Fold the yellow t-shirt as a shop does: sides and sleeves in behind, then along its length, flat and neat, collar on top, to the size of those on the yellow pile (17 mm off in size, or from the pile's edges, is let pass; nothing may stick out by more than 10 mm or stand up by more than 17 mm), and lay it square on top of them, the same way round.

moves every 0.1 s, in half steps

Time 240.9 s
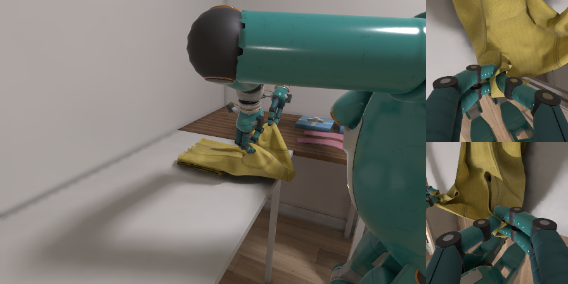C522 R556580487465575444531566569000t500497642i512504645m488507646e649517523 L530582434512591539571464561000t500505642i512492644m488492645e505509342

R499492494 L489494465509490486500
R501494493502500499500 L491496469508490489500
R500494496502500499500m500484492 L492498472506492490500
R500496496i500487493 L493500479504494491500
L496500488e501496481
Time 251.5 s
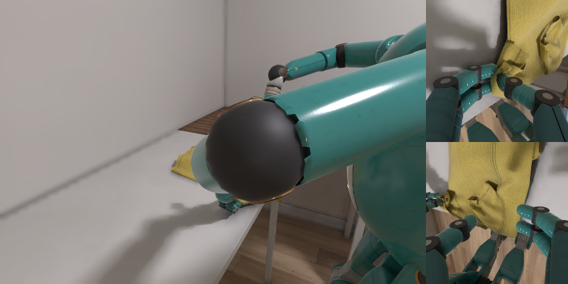C522 R545587474471586459537550578049t500466646i512533647m488533647e631522523 L518611408525576560552437558000t500505642i512493644m488492645e512531308

hold
hold
hold
hold
R503502496504500498500t500501500i500499500m500499500 L501500502t500488494i500511495m500512495
R508504494505500497500 L501498502t500490495i500510496m500510496
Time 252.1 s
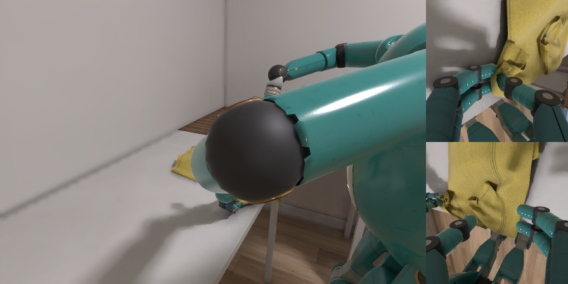C522 R545587474471587459538549578050t500466646i512533647m488533647e631522523 L518611408525576560552437558000t500505642i512493644m488492645e512531308

R509504491507500496500t500505499i500497499m500497499 L501496502t500494498i500506498m500506498
R509506491509500495500t500504500i500497500m500496500 L501496502t500504501i500498500m500498500
R508506489509500495500t500505499i500497499m500497499 L503496501t500511503i500493501m500493501
R510506488509500495500t500509498i500493499m500492499 L502496499t500511503i500492501m500493501
R510508488509500495500t500501500i500499500m500499500 L498496496t500513503i500490502m500490502
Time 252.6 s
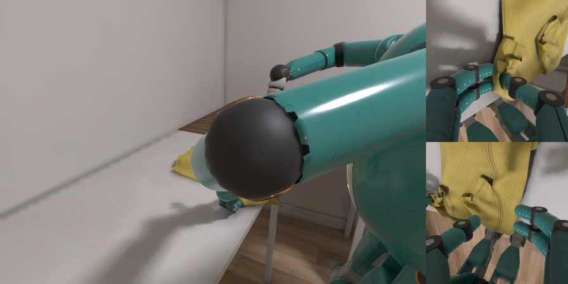C522 R548589471475591466539541582039t500472645i512529646m488528646e629521522 L519610408525576560552437558008t500513644i512488645m488488646e512530308

R509510486511502494500t500506499i500496500m500495500 L497496495498500501500t500507501i500494501m500494501
R509512486511502494500t500499501i500499501m500499501 L497496490496500502500t500507500i500493500m500492500
R510510488511500494500t500502500i500498500m500498500 L496496488496500502500t500503500i500496500m500496500
R511510487511500494500t500509498i500493499m500493499 L495496491496500500500t500505500i500495500m500495500
R510512488511500494500t500503500i500496500m500496500e481496494 L496492493494500501500t500504500i500496500m500496500
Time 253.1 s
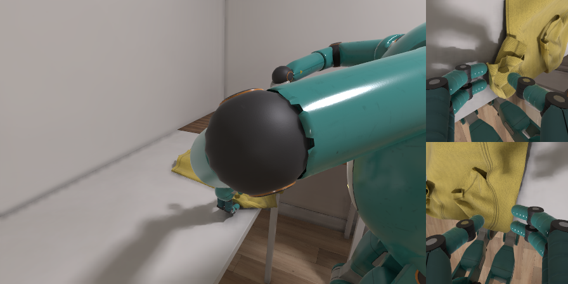C522 R550592468479594475542532585033t500475645i512526646m488525646e624521521 L518609406524578558552439560025t500522645i512480646m488479647e512528307

R508514489509500495500t500501501i500496501e479498495 L495484496491498505500i500496500
R508512489509502495500t500500501i500499500m500499500 L494476497490498507500t500503500i500497500m500497500
R510516488509502495500t500508498i500494498m500494498 L496476497489500506500
R505512488509500495500t500501500i500498500m500499500 L496470500489500506500t500503500i500497500m500497500
R505514488511500494500t500504499i500496500m500496500 L496476502488500504500t500502500
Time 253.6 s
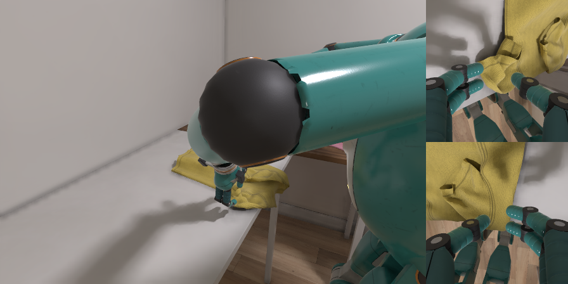C522 R553596465484597484544522587018t500483644i512519645m488518645e619522520 L516603405519584550555448566035t500527645i512475646m488475647e511521308

R504514491509502495500t500499502i500500502m500500502 L496478502488500504500t500503500i500497500m500497500
R505516488508500494500t500501501i500497501m500497501 L496478505488500504500
R506516490508500494500t500504499i500497499m500497499 L496478505488498504500t500503500i500497500m500497500
R503514489507500496500t500502500i500497500m500497500 L496478505488498502500
R504514491505500497500t500504499i500497499m500497499 L496478505488500502500t500503500i500497500m500497500
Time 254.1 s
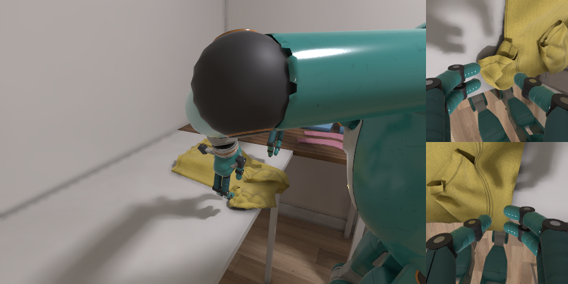C522 R554600462488599492545513588013t500485644i512516646m488515646e613524518 L515597405516590541555457571042t500531645i512471646m488471647e509516312

R503514492504500495500t500508497i500493498m500493498 L497482506489500501500
R503514494506502495500t500499500i500499500m500499500 L497482506488500499500t500503500i500497500m500496500
R501514493t500503499i500497499m500497499 L496482505488500499500m500497500e495480525
R502512495504500498500t500497503i500500502m500501502 L496484505489500501500i500498500
Rt500502500i500499500m500499500 L497490504494500501500
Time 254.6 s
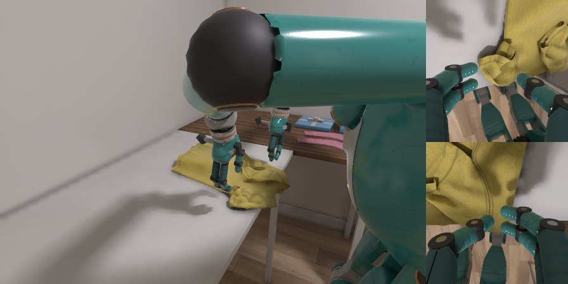C522 R555603461491600495546508588007t500488643i512512645m488512645e609526516 L514593406516593533556464575049t500533645i512468646m488468647e508511318

R502504499t500508497i500494498m500494498 L500498500497500499500
Rt500501500i500499500m500499500
Rt500497502i500501501m500501501
L501500502500502500500t500499500m500501500
R500500500498500501500 L505502506500512504500t500496500i500503500m500503500
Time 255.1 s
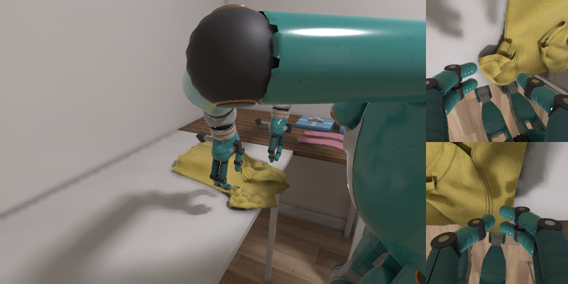C522 R555604460492600496546507589006t500488645i512511646m488511646e609526516 L514592407516594530556466576049t500534645i512467646m488467647e508511319

R498500501496500502500 L513504511498520510500t500497500
R498502501494500501500 L516504514497526511500t500495499i500504499m500504499
R498502501492500502500 L516504514498528510500t500497500i500503500m500503500
R498504501493500504500 L517504516499530512500t500496500
R497502499495500503500 L517504516498530513500t500492498i500505499m500506499
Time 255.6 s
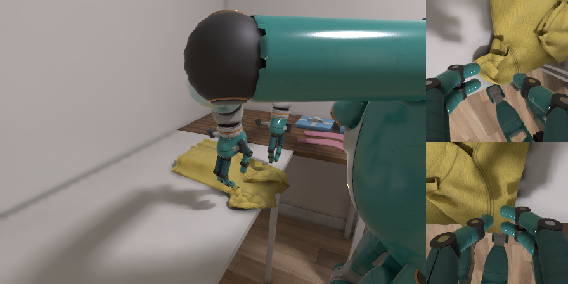C522 R555604461490599491546512588007t500487646i512512646m488511646e612527517 L518593410514595526573472562041t500529645i512471646m488471646e506512325

R498502501495498503500 L517506516497530511500t500499500i500500501m500501500
R497502504493498504500 L519506515498532510500t500494499i500505500m500505499
R498504501493500504500 L519508515498534510500t500501501i500502501m500502501
R497504499492500502500 L519508515497534511500t500498500i500502500m500502500
R497504499492500502500 L517508516497532511500t500491498i500507498m500507499
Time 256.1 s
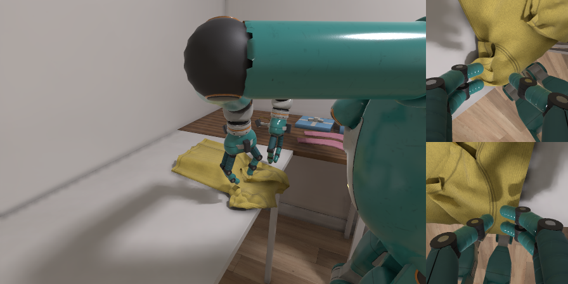C522 R554605460488598485545519587007t500487646i512512646m488511646e615528518 L523595414511597520592483535031t500524645i512475647m488476646e505512333

R496504500495500503500 L517508516498532510500t500500501i500502500m500501500
R497504499495500503500 L516510514497532508500t500496499i500505499m500504499e500496534
R498504501495500503500 L516510514497532508500t500501502i500501501m500501501
R498504501494500501500 L515510517497534508500t500499500m500501500
R497504499494500501500 L515514515496536509500t500493498i500505499m500505499
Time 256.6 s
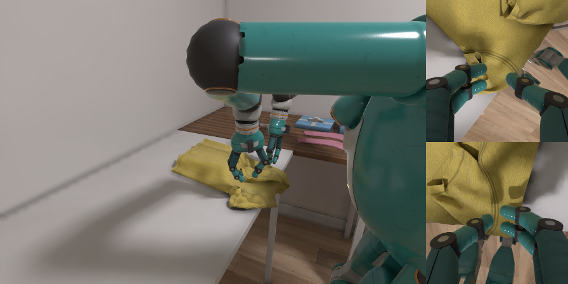C522 R553606460486597479544525586007t500487646i512512646m488511646e617529518 L527598418508599515600491505023t500520645i512479646m488480646e505512342

R498504501493500504500 L515514515496536509500t500499500i500501500m500501500
R498504501493500504500 L515514515497536506500t500495499i500504499m500504499
R498504501494500501500 L515516517497536506500t500501502i500501501m500501501
R498504501494500501500 L513518516497536506500t500498501i500503501m500503501
R498506501495500503500 L512516514497532506500i500503501m500503501
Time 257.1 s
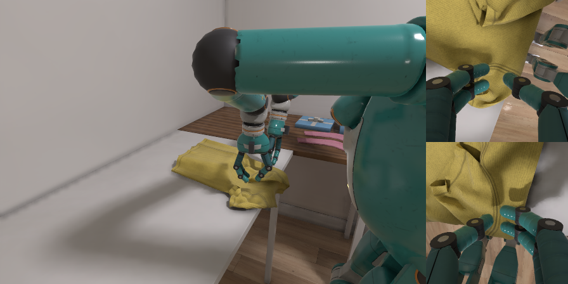C522 R552607460484595473544531584007t500487646i512512646m488511646e619530519 L531602422505599509596498471016t500516645i512483646m488483646e506515352

R498506501496500502500 L511516512496528505500t500498500i500504500m500504500
R497504499496500502500 L510516511496526505500t500496499i500504499m500503499
R499504498 L508518507497522504500t500491497i500506498m500506498
R500506500 L505518504499514503500t500499500i500501500m500501500
R500506500 L504518503498510501500t500497499i500503499m500503499
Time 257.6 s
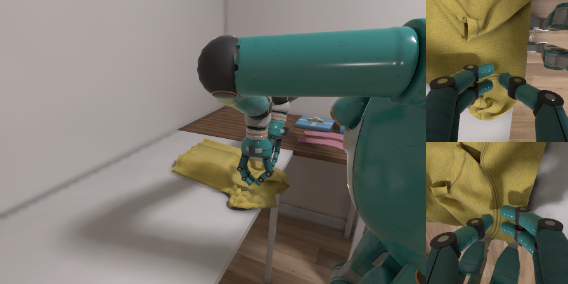C522 R552609460482594471543534584007t500487646i512512646m488511646e620531519 L534607424503600505587500451004t500509644i512489645m488489645e508517358

R499506498 L504516503498506501500t500503502i500499501m500498501
R499508498 L503516501498504501500t500503501m500500501
R500508500 L503516501498504501500
R500508500 L501516502498504501500
R500506500 L499514503
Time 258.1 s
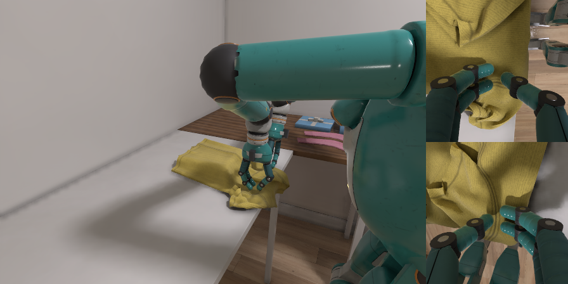C522 R552610460482594471543534584007t500487646i512512646m488511646e620532519 L534611425502600503585500447008t500513645i512488646m488488647e509520360

R500506500 L498514501500502500500
R500506500 L500514500
R499506498 L502512499
L500508500
R500502500
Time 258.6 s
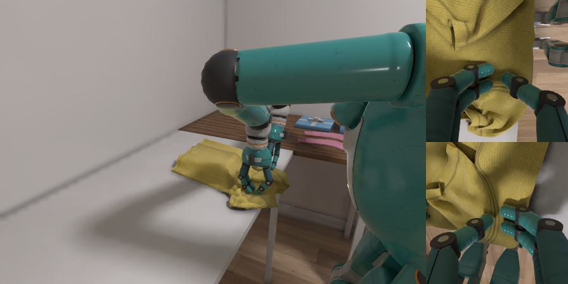C522 R552612460482594471543534584007t500487646i512512646m488511646e620533518 L534614425502600503584500446008t500514645i512488646m488488646e509522361

hold
Lm500499500
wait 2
Lt500500501
Lm500499501
hold
R499502503 L501502502
L501504502
R499504503 L499504503
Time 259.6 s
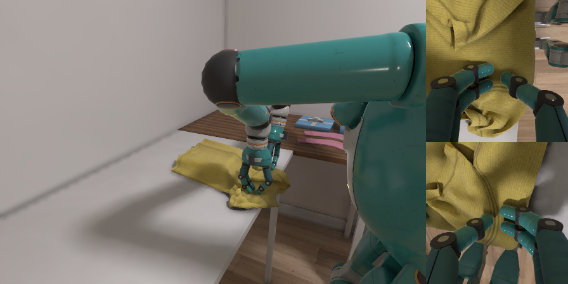C522 R552612460482594471543534584007t500487646i512512646m488511646e620533518 L534614425502600503584500446008t500513646i512488646m488488646e509522361

R498502505 L500504504
R497502506 L501504506m500498501
R496500509500498500500 L501504506
R496500509500496500500 L501504506500498500500
R495500512501496502500 L503504510500496500500
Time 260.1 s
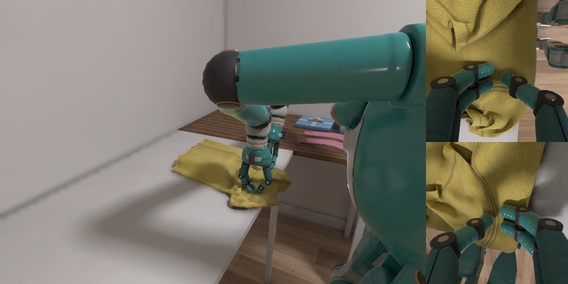C522 R551613462483594471542534584007t500487646i512512646m488511646e620533518 L534614426502600503585500447008t500513646i512488646m488488646e509522362

R496500513501496502500 L504504512500496500500
R497500515501496502500 L504504512500496500500t500501500
R495500516501496502500 L502504512500494500500
R495500516501494502500 L503504514502492499500m500497501
R496500518501494502500 L503502514502494499500
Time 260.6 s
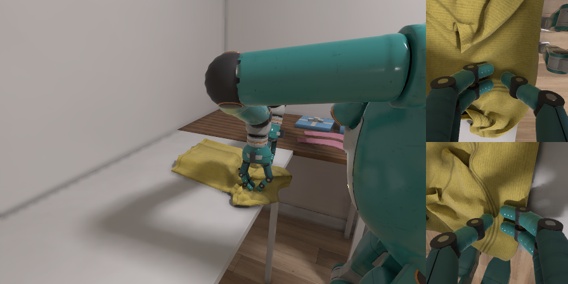C522 R550613466483594471537534586007t500487646i512512646m488511646e621533519 L535614430502600503588500452008t500513645i512488646m488488646e510523365

R495502516501494502500 L505502513500494500500
R497502515501494502500 L505502513500494500500
R498500510 L503504510500496500500
R498500505500498500500
Rm500501500
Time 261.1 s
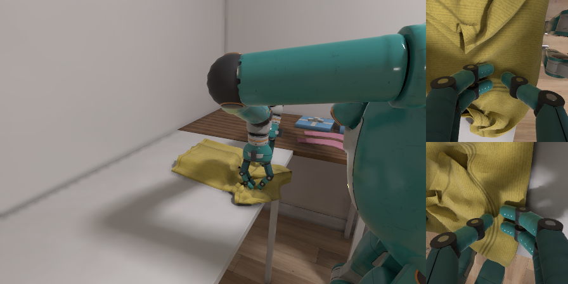C522 R549613469483594470534534588007t500487646i512512646m488511646e622532519 L536614432502600503589500455009t500513645i512488646m488488646e511523367

hold
hold
Rm500501501
hold
Rm500501501
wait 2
L495500496500506500500
Rm500502500 L488496490500512500500
L485496488501514502500
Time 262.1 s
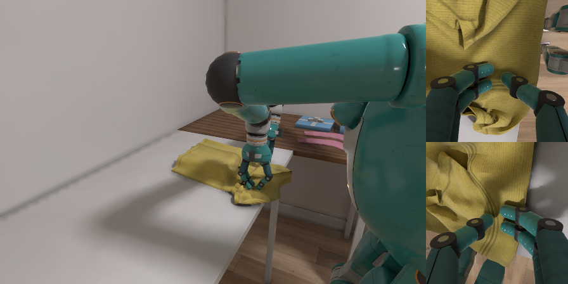C522 R549613469483594470534534588008t500487646i512512646m488512647e621532519 L534614430502600503586500450009t500514646i512488646m488486647e511523366

L485496488501514502500
L484498486500514500500m500501500
L483500484500514500500
L484502481500514500500m500502499
L485500483500514500500
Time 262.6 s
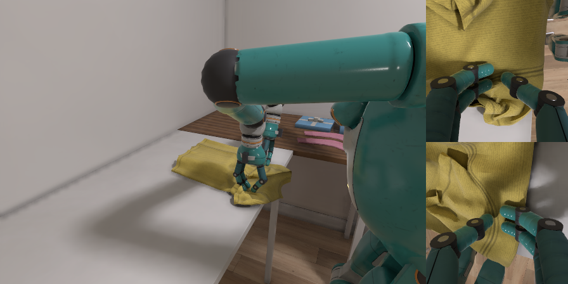C522 R549613469483594470534534588008t500487646i512512646m488512646e621532519 L530614427502600503580501440009t500514646i512488646m488487647e509522361

L485500483500512500500
Rm500501501 L484502481500510500500e494490485
L481502481500510500500
L480500483500508500500
L481498485500506500500
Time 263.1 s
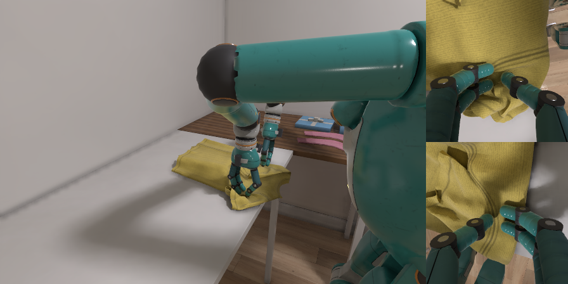C522 R549613469483594470534534588008t500487646i512512646m488512647e621532519 L526614422502600503574501432009t500514646i512488646m488488646e507520356

Rm500501500 L480500483500506500500
L483500484500506500500
L483502484500504500500
L480502483500504500500
L479502482500504500500
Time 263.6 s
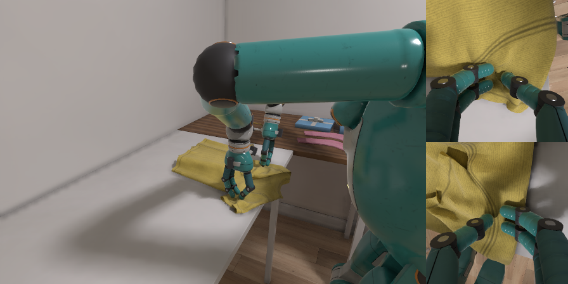C522 R549613469483594470534534588008t500487646i512512646m488512647e621532519 L520614418502600503570501429009t500514646i512488646m488488646e506519352

L478500480500504500500
L479500482500504500500
L477500482
L479500482500502500500
L478500480500502500500
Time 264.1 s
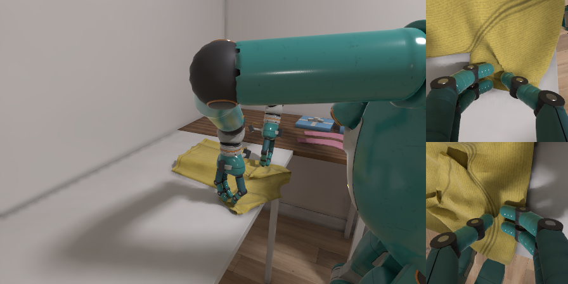C522 R549613469483594470534534588008t500487646i512512646m488512646e621532519 L514614412502600503568501427009t500514646i512488646m488488646e506518346

L478500480
L477502482
L478500484
L477498482500502500500
L476498483
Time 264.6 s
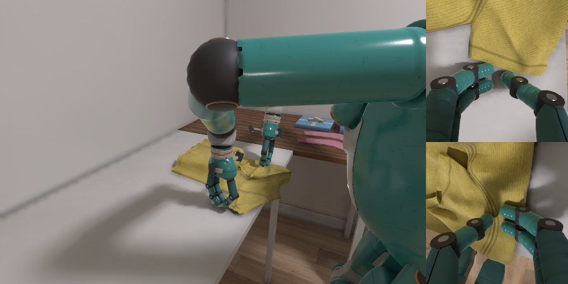C522 R549613469483594470534534588008t500487646i512512646m488512646e621532519 L508613408502600503567501426009t500514646i512488646m488488646e505518341

L481498485
L487494489
L494486492500498500500
L496480497502498499500t500501500i500499500m500499500
L499474498504498498500
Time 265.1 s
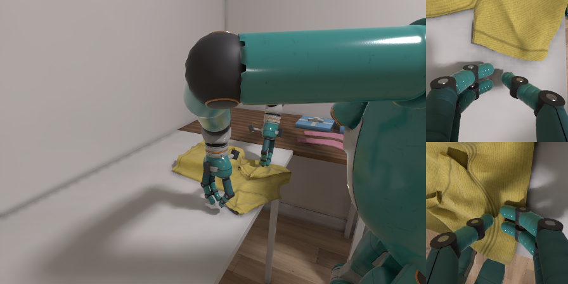C522 R549613469483594470534534588008t500487646i512512646m488512646e621532519 L505610405503600504568501427009t500514646i512488646m488488646e505516337

L499468498504496498500t500502500i500498500m500498500
L499468498504494498500
L502472499t500502500i500497500m500497500
Rm500500501 L504476500502496499500t500502500
L508478503502496499500t500503500i500496500m500496500
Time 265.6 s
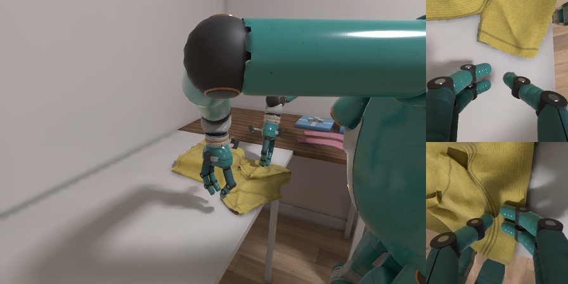C522 R549613469483594470534534588008t500487646i512512646m488512647e621532519 L506602405503600507571503430015t500517646i512485646m488485646e505512334

L511478503501496497500t500503500e501482497
L511478503501496497500t500504500i500496500m500496500
Rm500501500 L513480504502496499500i500497500m500497500
L517480507502496499500t500504500i500496500m500496500
L517480507502496499500t500504500i500496500m500496500
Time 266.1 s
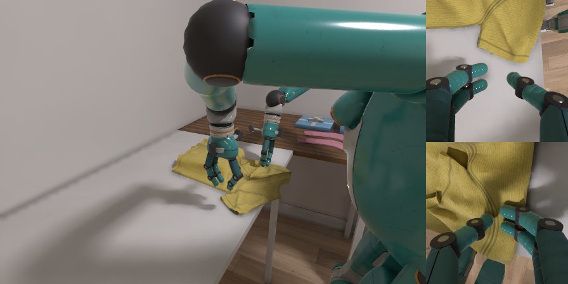C522 R549613469483594470534534588008t500487646i512512646m488512647e621532519 L509596406504600509573503432025t500522646i512480646m488480646e506508333

L517484507501496497500
L511490503
hold
hold
hold
R500500500498500501500m500502500 L503500510502488499500
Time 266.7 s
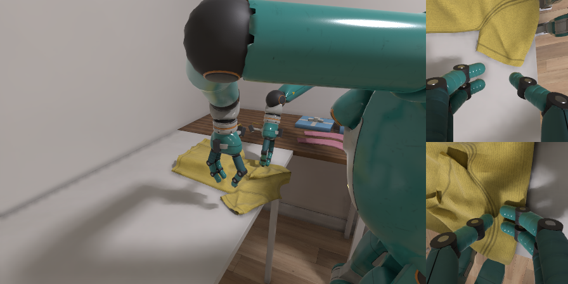C522 R549613469483594470534534588008t500487646i512512646m488512647e621532519 L511595407505599509574502433030t500524646i512477646m488477646e506507333

R501500502496500502500 L507500519503476496500t500498499
R501500502495500503500 L512500523503470496500t500499500i500501500m500501500
R498500501493500504500m500501500 L512500523503470496500i500501500m500501500
R499500503491500505500 L514500522502470495500t500496499i500503499m500503499
R501500502491500505500 L514500522502470495500t500499500i500500501m500499500
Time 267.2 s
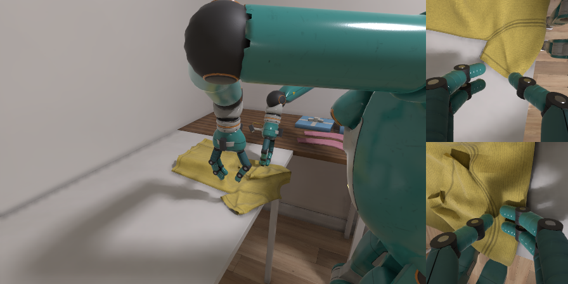C522 R549613469480592465533539586008t500487646i512512646m488513646e624533520 L514595412506599513589500455027t500523645i512478646m488478646e505508336

R501500502492500506500 L514500522503470494500t500496499i500502500m500502500
R501500502491500505500 L514500522503470494500t500501500i500499500m500499500e501498515
R501500502491500505500 L515502524503470494500t500497499i500503499m500502500
R501500502491500505500 L513500525502470495500t500501500i500501500m500499500
R503502501491500505500m500499500 L515502524501470493500t500497500i500503500m500502500
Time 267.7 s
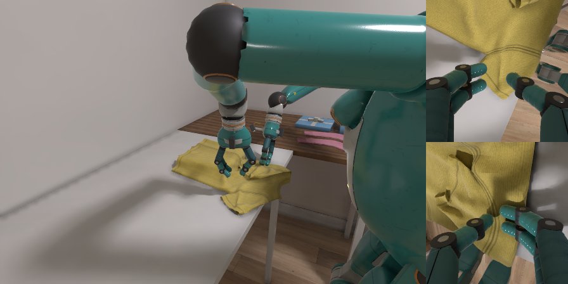C522 R549612469476588458531548582008t500487646i512512646m488513646e628534520 L518595419507598517598496481023t500520645i512480646m488479646e506508341

R500500500491500505500 L515500524503472494500t500500501i500501501
R501500502493500504500 L515500524503472494500t500498500i500501500
R501500502493500504500e505498502 L517498525501472493500t500500501m500502500
R501500502495500503500e505498502 L516498526501472493500t500498499i500502499m500501500
R500500500495500503500 L515498528503472492500t500500501i500501500m500502500
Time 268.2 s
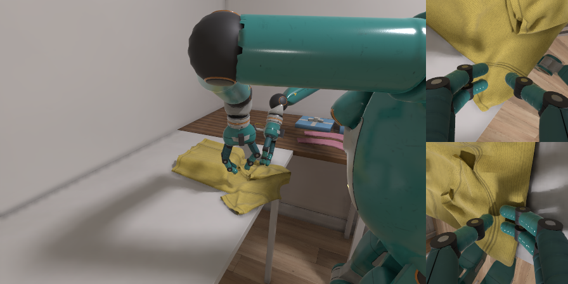C522 R549612470473584453529554579007t500487646i512512646m488512646e630535520 L523595425509598520599489508020t500519645i512482646m488481646e506510345

R500500500 L515500528503474492500t500497499i500502500
L519502528503474492500t500499500m500502500
L518502531503474492500t500497499i500502500
L520506535502474490500t500499500m500502500
L520508535500474491500t500498500i500502500
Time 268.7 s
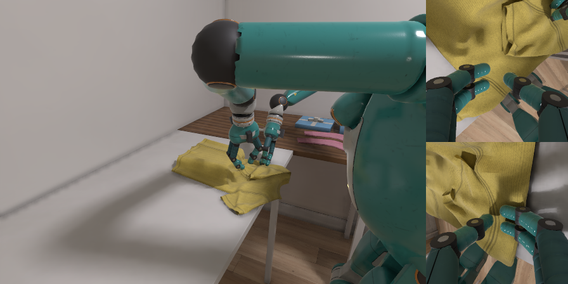C522 R549612470472583451528555578007t500487646i512512646m488512646e631535520 L527595434511596525593481532016t500516645i512484646m488483646e506512351

L523510535502474490500t500499501m500502501
L523510535503474492500t500498500i500502500m500501500
L522512534503474492500t500494498i500505499m500505499
L520512535502476490500t500499500i500501500m500501500e507510530
L519514533500478491500t500496499i500503499m500504499
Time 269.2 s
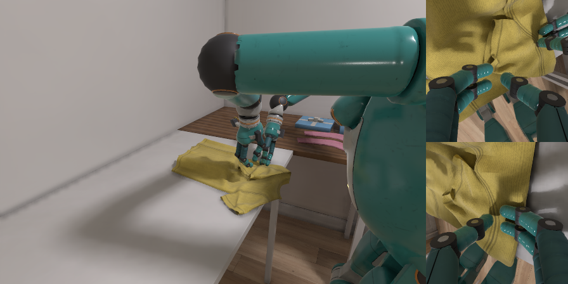C522 R549612470473583451528555578007t500487646i512512646m488512646e631535520 L534598443513595528581473553008t500512644i512487646m488487646e508516359

L517514529501480493500t500502501i500499500m500499500
L517514525501482493500t500497499i500502499m500502499
L514516522502484495500t500501500i500499500m500499500
L509516518500488496500t500497499i500502500m500502500
L508516511500490496500t500495498i500504499m500505499
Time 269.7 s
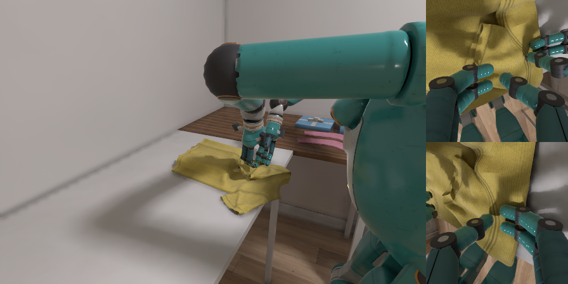C522 R549612470473583451528555578007t500487646i512512646m488512646e631535520 L538602450514594530570469565007t500512644i512488645m488487646e510520365

L506516508501492497500t500492497i500506498m500506498
L505516504501494497500m500505498
L502516504499496498500t500506503i500497502m500497502
L501518502
L501520502500498500500
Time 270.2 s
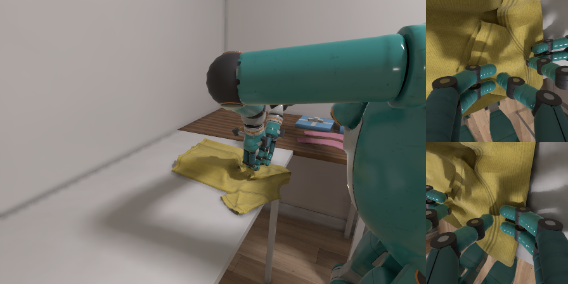C522 R549612470473583451528555578007t500487646i512512646m488512646e631535520 L539607451515594531565467568003t500510644i512490646m488490646e511523367

L501520502
L501518502500498500500m500499500
L501512502
hold
hold
hold
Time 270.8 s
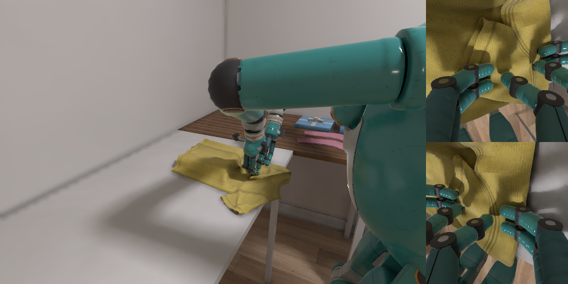C522 R549612470473583451528555578007t500487646i512512646m488512646e631535521 L539610452514594531564467569008t500513646i512488647m488488647e512526368

L499502494
L497504490
L495504487
L497504486
L498502483
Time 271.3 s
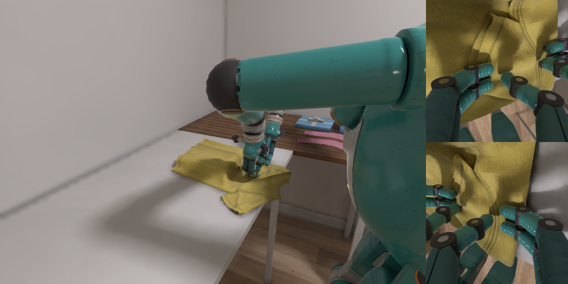C522 R549612470473583451528555578007t500487646i512512646m488512646e631535520 L538611449514594531564467569008t500513646i512488647m488488647e511526365

L497500481
L494500480
L496502479
L495500478
L497500477
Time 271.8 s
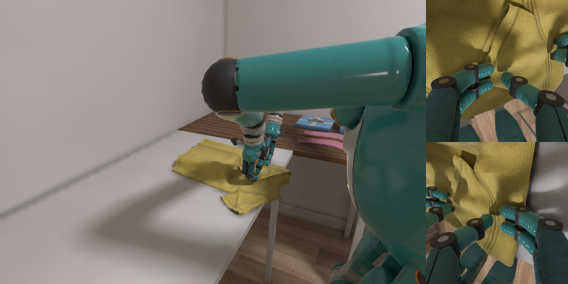C522 R549612470473583451528555578007t500487646i512512646m488512646e631535521 L537611443514594531565467569008t500513646i512488647m488488647e509525361

L497500477
L498500479
L496502479
L494502480
L493500481
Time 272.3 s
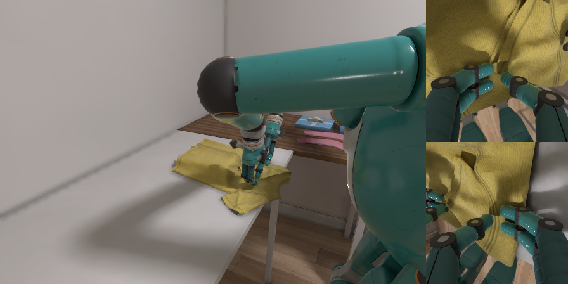C522 R549612470473583451528555578007t500487646i512512646m488512646e631535521 L536611437514594531565467569008t500513646i512488647m488488647e508524355

L491496482
L493490483499498498500
L493486483
L493482486500498500500
L492480489500498500500t500501500i500499500m500499500e496478488
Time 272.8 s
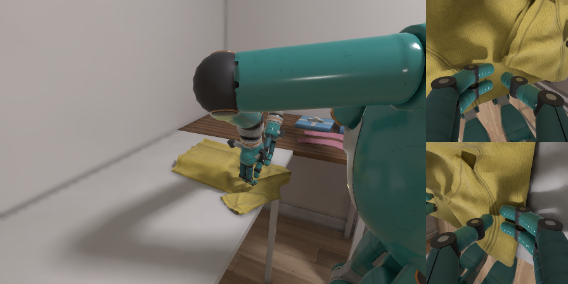C522 R549612470473583451528555578007t500487646i512512646m488512646e631535521 L534608433514594531563467570008t500513646i512488647m488488647e506522350

L489478492500496500500
L488476495500496500500t500502500i500498500m500498500
L487474498500496500500
L486474498501496502500t500502500i500497500m500498500
L485476501501496502500t500502500m500498500
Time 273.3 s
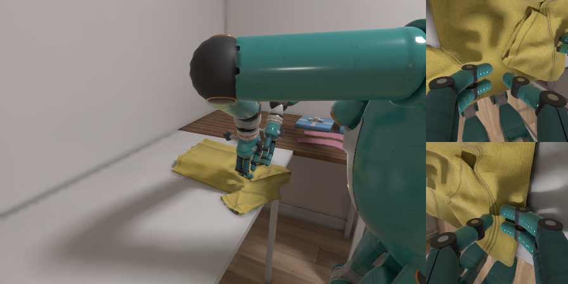C522 R549612470473583451528555578007t500487646i512512646m488512646e631535521 L530601432512594532561467572013t500516646i512486647m488486647e506517347

L484474504
L488484504500498500500
L496494502
L500500500
hold
R500498500t500499500i500501500m500501500 L498500501t500501500i500499500m500499500
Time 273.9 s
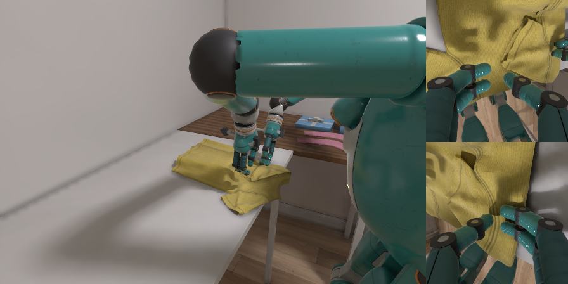C522 R549612470473583451528555578007t500487646i512512646m488512646e631535521 L528598433512594533560467573015t500517646i512484647m488484647e506515346

R499488498502500499500 L491494500501498502500
R498478496504500498500m500502500 L479488499503498501500t500502500i500498500m500498500
R497472495505500497500t500499500i500501500 L471484501505498502500t500501500
R496472493505500497500t500499500i500502500 L469486501505498502500t500502500i500498500m500498500
R495472491507500496500 L467486501505498502500
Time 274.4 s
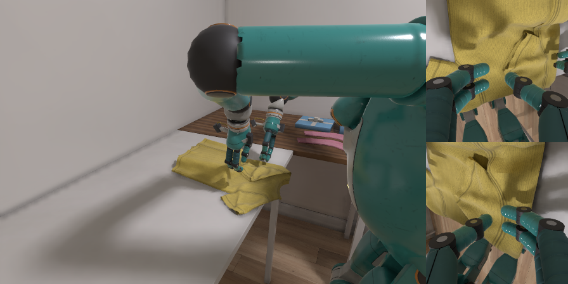C522 R549606468474585455529552580011t500486646i512513646m488513646e630532521 L522595433510593536559465573019t500519646i512482647m488482647e505514344

R494474489507500496500t500498500i500502500m500502500 L462484502505496502500t500503500i500498500m500497500
R491474482507500496500 L460482501507496501500t500502500i500498500m500498500
R489474479509498495500t500497500i500502500m500503500 L459484503507496501500t500503500i500497500m500497500
R485472472511498494500i500502500 L459486503507496501500
R483472464512498494500t500497500i500503500m500503500 L458488506508498503500t500503500i500496500m500497500
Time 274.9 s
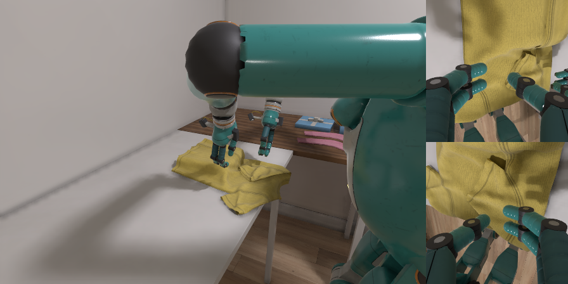C522 R546599463478590462531543585016t500483646i512516647m488516646e623527520 L511591434508590542557461573026t500522646i512479647m488479647e505513339

R481474456512496494500 L457494504508498503500
R478476448512496494500t500497500i500503500m500503500 L455498505509496500500t500503500i500497500m500497500
R474478446514496493500 L455498508509496500500i500497500m500497500
R474482446514496493500t500497500i500503500m500503500e427484468 L457498509510498502500t500503500i500497500m500496500e501506497
R476484445512496494500 L459500508510498502500t500503500i500497500
